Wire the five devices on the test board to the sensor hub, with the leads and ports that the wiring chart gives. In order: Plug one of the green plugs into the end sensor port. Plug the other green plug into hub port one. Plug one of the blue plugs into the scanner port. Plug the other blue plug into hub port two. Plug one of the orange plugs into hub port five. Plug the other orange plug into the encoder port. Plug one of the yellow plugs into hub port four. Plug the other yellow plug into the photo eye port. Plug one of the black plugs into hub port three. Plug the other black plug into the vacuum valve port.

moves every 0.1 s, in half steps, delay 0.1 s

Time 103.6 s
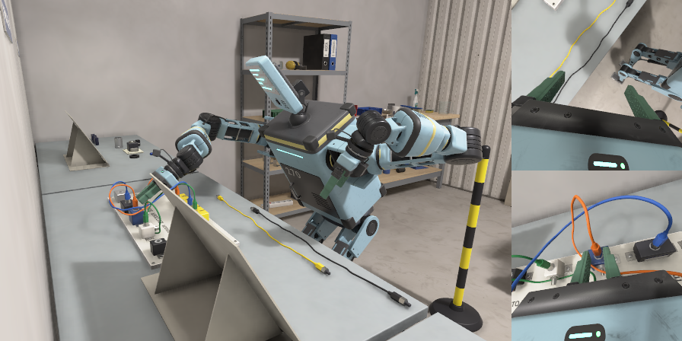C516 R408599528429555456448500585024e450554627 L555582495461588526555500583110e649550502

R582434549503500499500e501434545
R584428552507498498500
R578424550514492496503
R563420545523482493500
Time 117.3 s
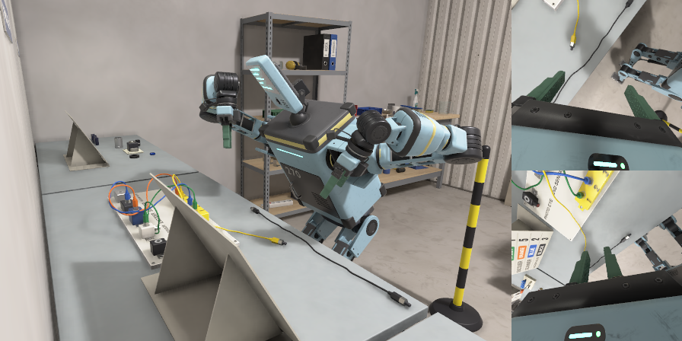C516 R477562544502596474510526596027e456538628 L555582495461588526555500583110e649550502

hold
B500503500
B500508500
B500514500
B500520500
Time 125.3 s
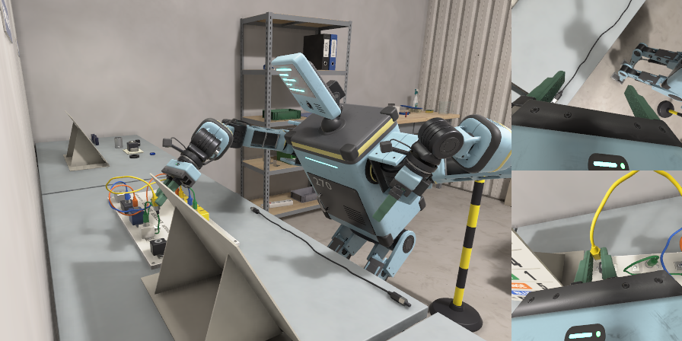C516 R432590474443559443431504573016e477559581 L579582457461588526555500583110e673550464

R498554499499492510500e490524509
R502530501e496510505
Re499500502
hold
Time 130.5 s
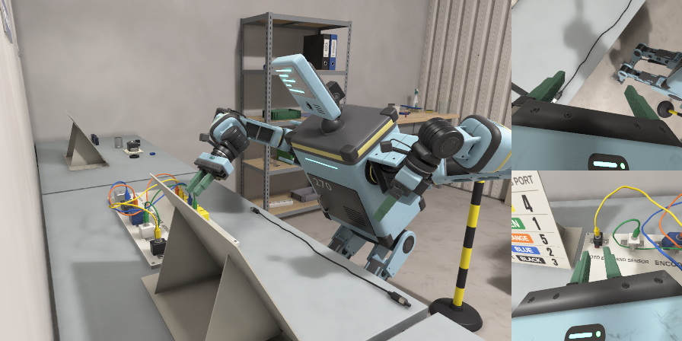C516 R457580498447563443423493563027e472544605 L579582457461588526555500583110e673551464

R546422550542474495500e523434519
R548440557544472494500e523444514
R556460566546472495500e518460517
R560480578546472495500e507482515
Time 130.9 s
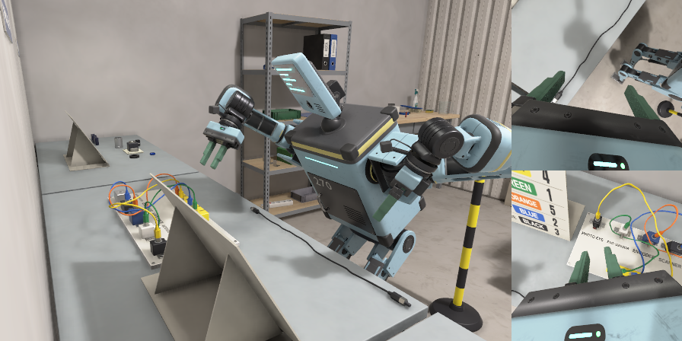C516 R467566510460581457412478542028e476532609 L579582457461588526555500583110e673550464

R566490584544472494500e500494517
R569498589544472494500
R568500591544472494500
R567506589544472496500
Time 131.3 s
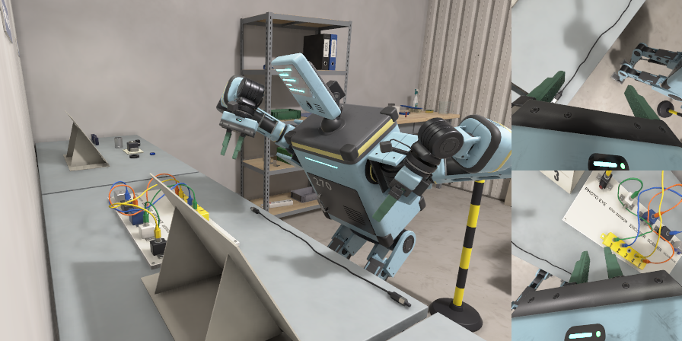C516 R482565529470593479405472514028e477530613 L579582457461588526555500583110e673550464

R562516583544474496500
R554532571546474495500
R546554558546472495500e506494483
R534576543546472495500e503502473
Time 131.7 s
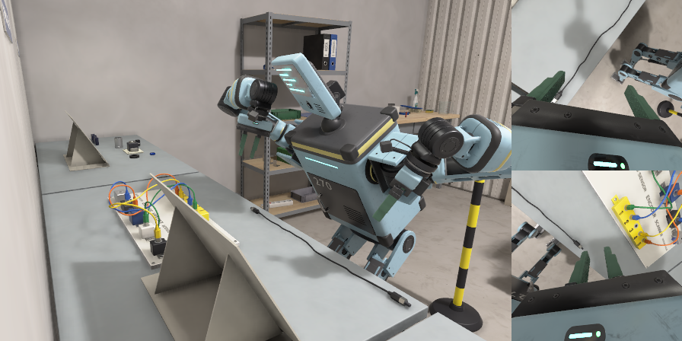C516 R494573545474596505404475485028e478529613 L579582457461588526555500583110e673550464

R525592532544474494500
R521604526544474494500
R517606525544474496500e494542439
R514604520539476497500e501534441
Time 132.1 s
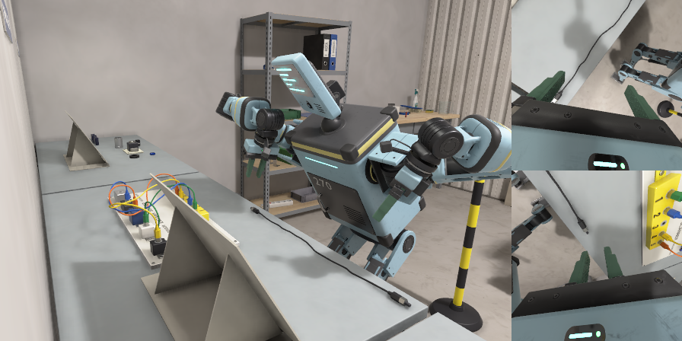C516 R499594552474591532409488460028e476536601 L579582457461588526555500583110e673550464

R512598515531480496500e511524443
R508584509522484497500e514514452
R502564505515490499500
R500542500509496499500
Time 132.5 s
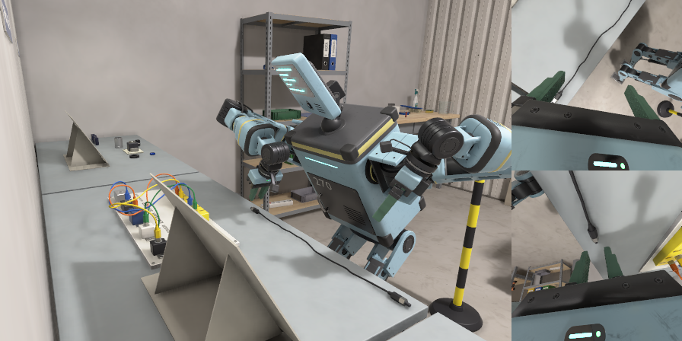C516 R500613554471584546415499447028e478541590 L579582457461588526555500583110e673550464

R500520500
R500504500
hold
hold
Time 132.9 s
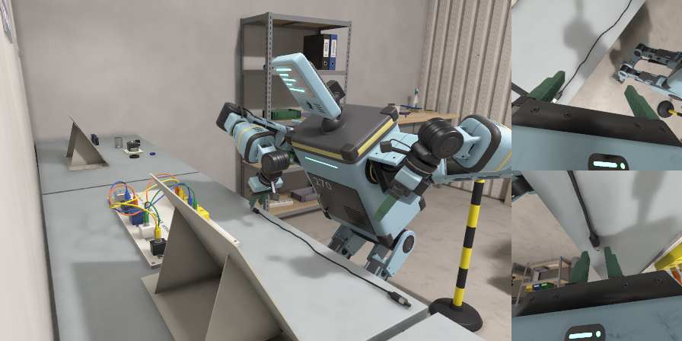C516 R500615554471584547415500447028e478542589 L579582457461588526555500583110e673550464

hold
R499510502498500499497
R500522506
R500526506
R499524504
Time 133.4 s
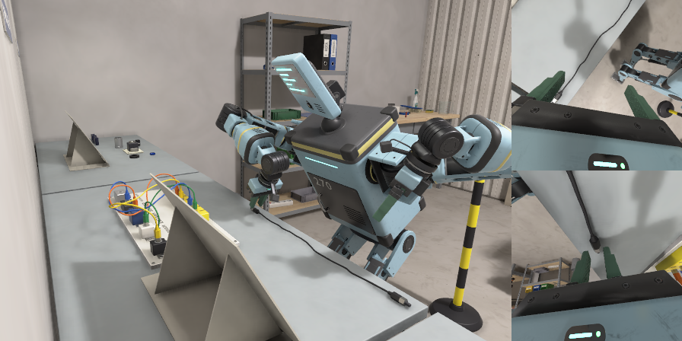C516 R500618555471584546415500447025e477544589 L579582457461588526555500583110e673550464

R499520502
R500516500
hold
hold
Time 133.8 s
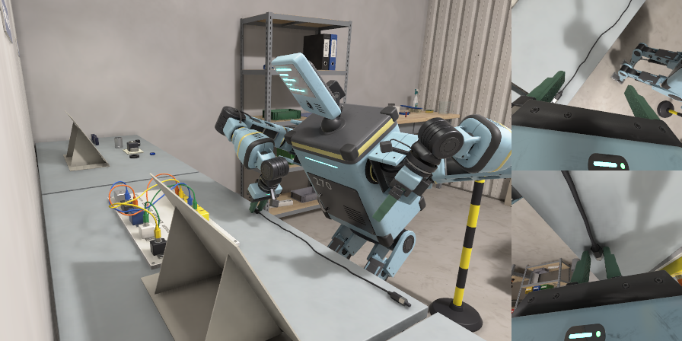C516 R500622555471584546415500447025e476546589 L579582457461588526555500583110e673550464

R500500500500500500475
hold
hold
hold
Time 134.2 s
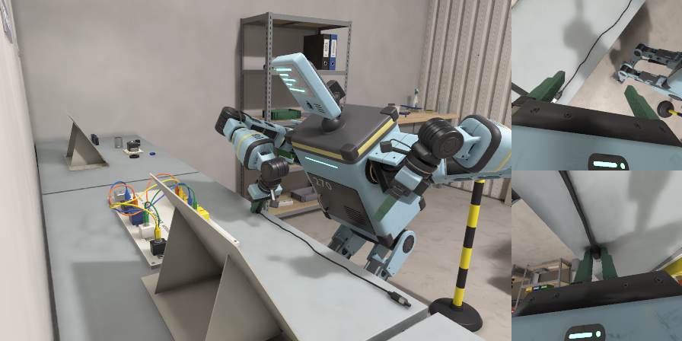C516 R500622555471584546415500447016e477546589 L579582457461588526555500583110e673550464

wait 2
R494472513
R481446530
R463446559e485458580
R445458587
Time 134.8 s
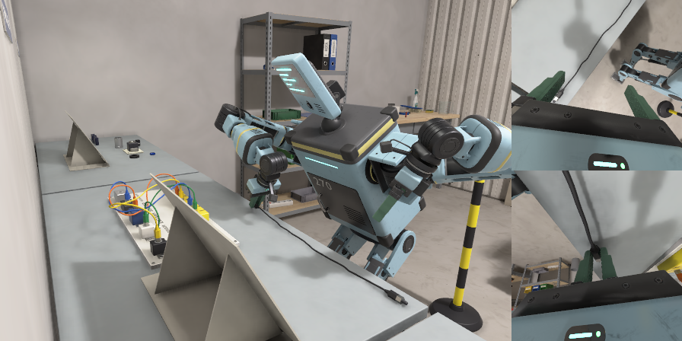C516 R497615560471584546415500447016e475541599 L579582457461588526555500583110e673550464

R436462599498502499500
R438458595494504498500
R448434571483508494500e503484645
R460408541470512490500e520480638
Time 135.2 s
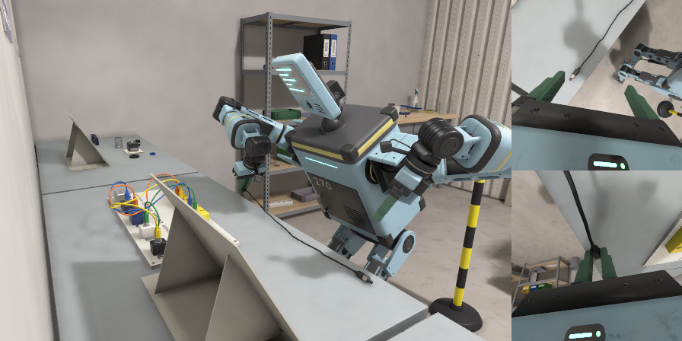C516 R484606580474587543414499449016e472537630 L579582457461588526555500583110e673550464

R474390514462516487500
R484384497458516486500e519504585
R487384489457518485500e514512564
R486384487457518483500e508514543
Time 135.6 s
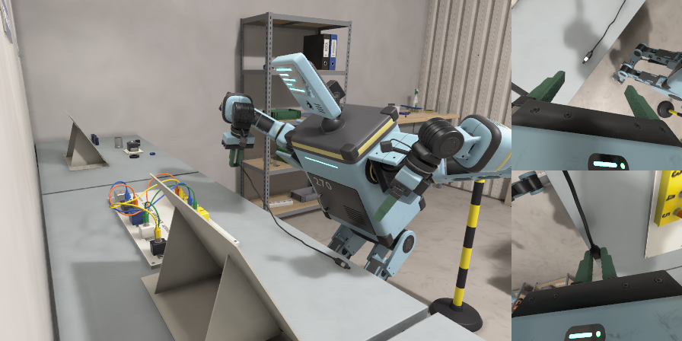C516 R479581583486598517408494460016e477537651 L579582457461588526555500583110e673550464

R482386483457518485500e507510530
R477394480456520487500
R461414465455522489500e496512505
R444438449456524491500
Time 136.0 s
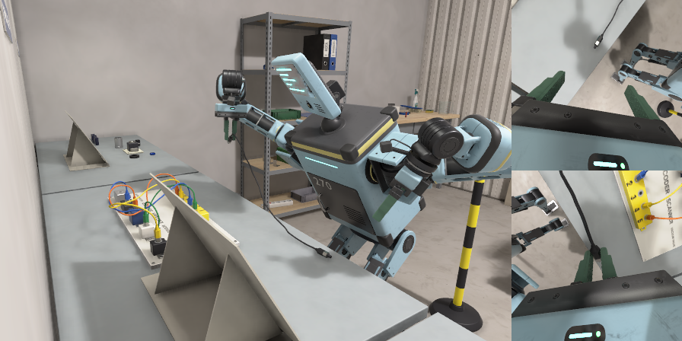C516 R475557579497599484403493477016e477539655 L579582457461588526555500583110e673550464

R424468432460528495500
R412488423461532497500
R408504422460534499500
R412518425461534502500e487526494
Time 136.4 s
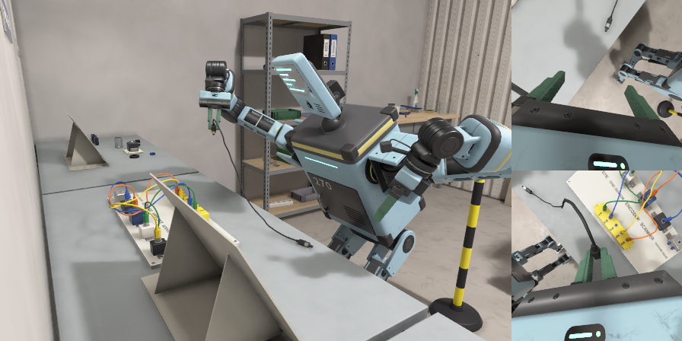C516 R458551564494590456400494500016e474543652 L579582457461588526555500583110e673550464

R425540436465536503500e491532508
R441564450466540505500e494542523
R457590464470544509500e498548535
R471606475474544508500
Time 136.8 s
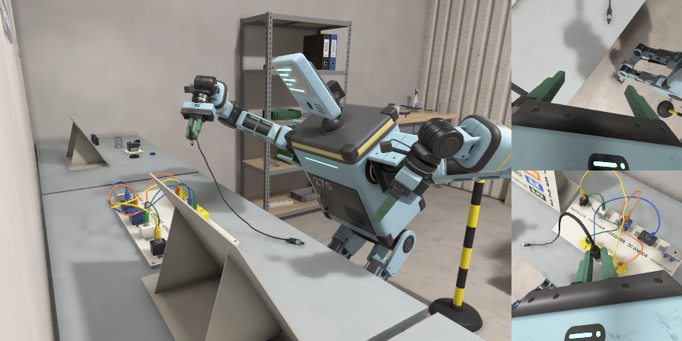C516 R442561552476575438405494530016e473551656 L579582457461588526555500583110e673550464

R479614482476542509500
R484614484476540509500
R489604488478534507500
R492594491484528505500
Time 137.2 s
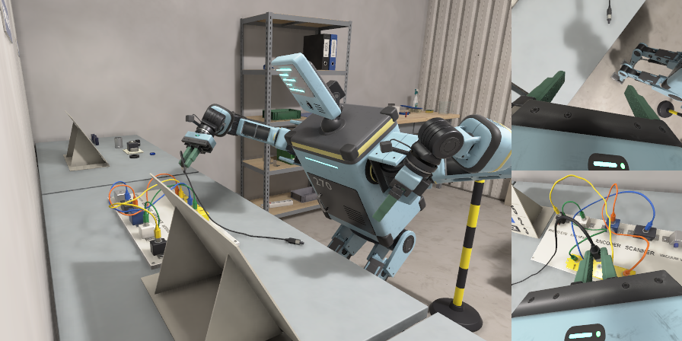C516 R438585548452561437419497558016e472562659 L579582457461588526555500583110e673550464

R495578496488522504500e496536494
R498558499492514504500e496526494
R500532500e498514495
R502512501498502499500
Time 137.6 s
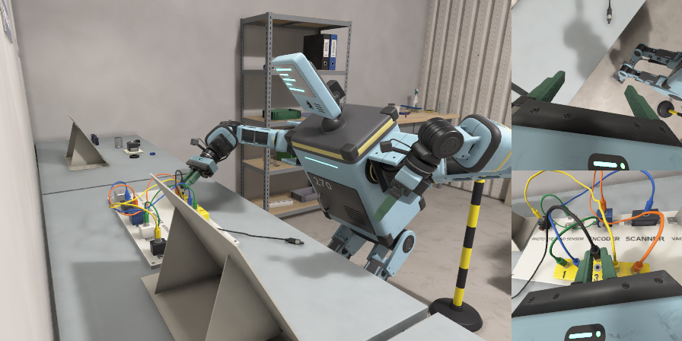C516 R437600547442555439428500569015e471568658 L579582457461588526555500583110e673550464

hold
R500500500
hold
hold
R508510496502500501500
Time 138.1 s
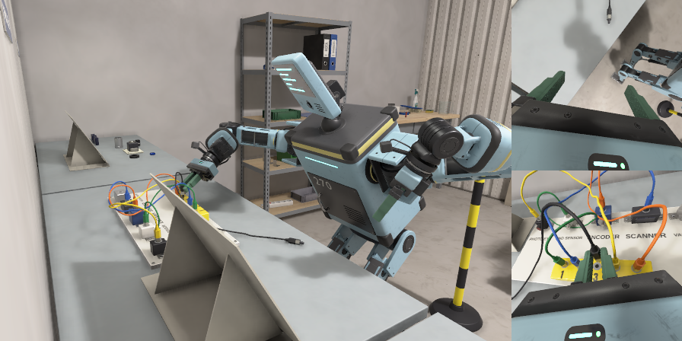C516 R437600547442554439428501569016e471569658 L579582457461588526555500583110e673550464

R513520492
R511522493
R506518496
hold
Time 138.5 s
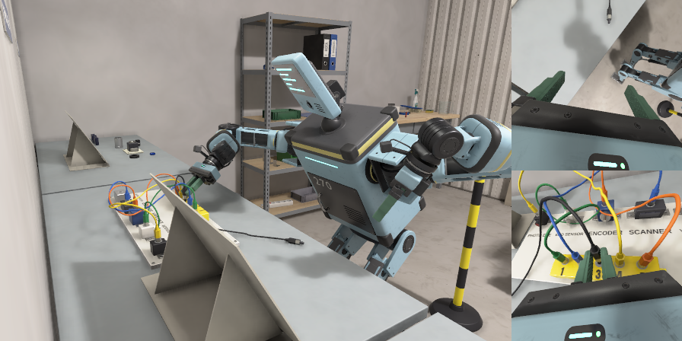C516 R439605546442554440428500569016e470570656 L579582457461588526555500583110e673550464

R500504500
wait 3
R499502502
R499504502
R500508500
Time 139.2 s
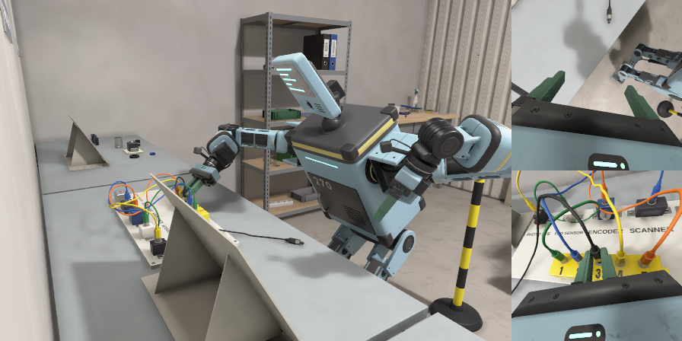C516 R439605546442554440428500569016e470571656 L579582457461588526555500583110e673550464

R500510500
R500510500
R499512502
R499514502
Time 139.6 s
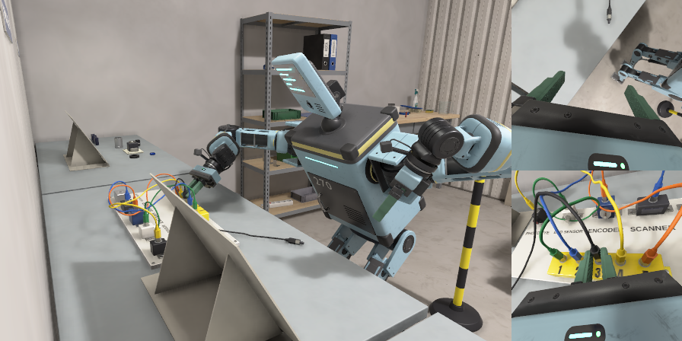C516 R440607546442554439428500569016e470572656 L579582457461588526555500583110e673550464

R499516502
R497516501503500499500
R497518501
R497522501
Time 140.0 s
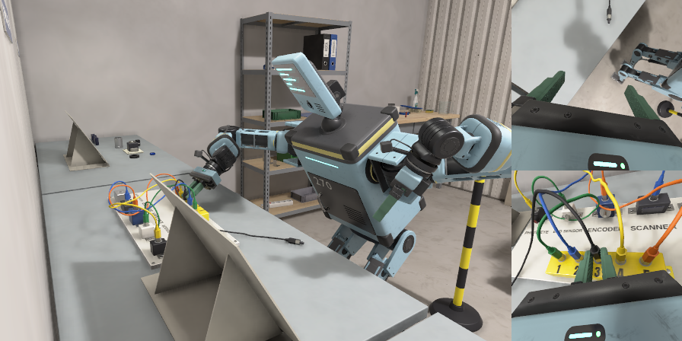C516 R440608546442553439427500569016e470573656 L579582457461588526555500583110e673550464

R497524501
hold
hold
hold
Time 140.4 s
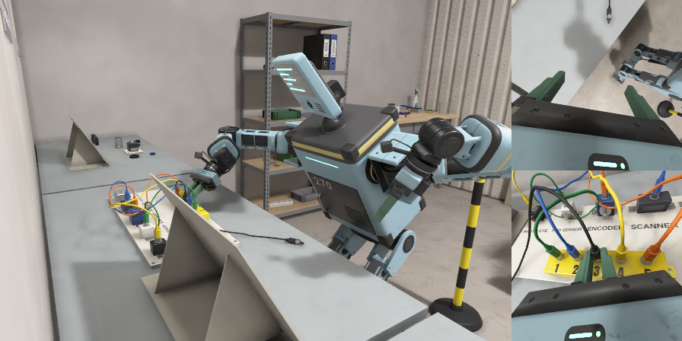C516 R440609546442553439427500569016e470573656 L579582457461588526555500583110e673550464

R497510501
R497506501
R497502501e499490497
R497498501
R497496501
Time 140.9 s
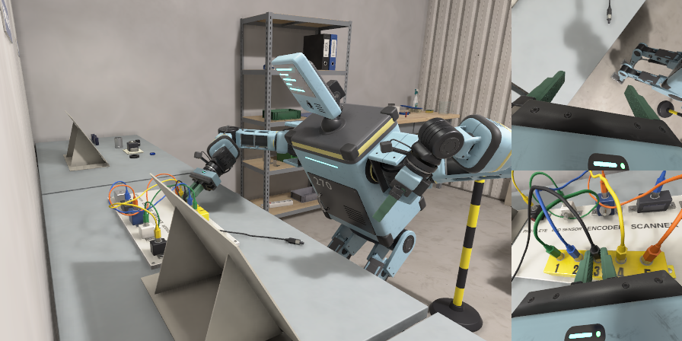C516 R440609546442554439427500569016e470572656 L579582457461588526555500583110e673550464

hold
hold
R499496502500502500510
R499496502500502500508
